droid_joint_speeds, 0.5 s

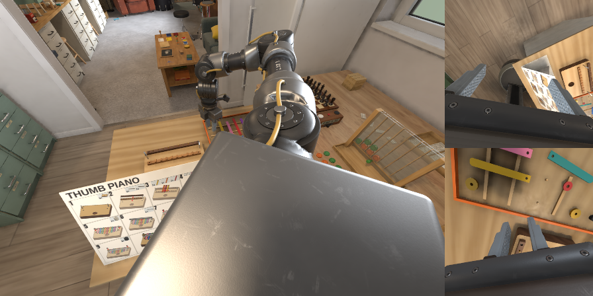R joints 78 82 -96 99 -72 -4 38, 370 -586 891, 0 0 -100, -93 37 0, 30. L joints 127 -10 -140 44 -84 64 130, 624 108 1249, 0 0 -100, 0 -100 0, 110. Torso joints 786. Head -66 52. Camera 81 -69 1475, 25 -56 -79, -91 -41 0

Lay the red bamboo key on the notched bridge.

[-0.07, 0.07, 0.02, -0.04, 0.05, 0.00, 0.43, 0.72, 0.00, 0.00, 0.00, 0.00, 0.00, 0.00, 0.00, 0.00, 0.000, 0.00, 0.00]
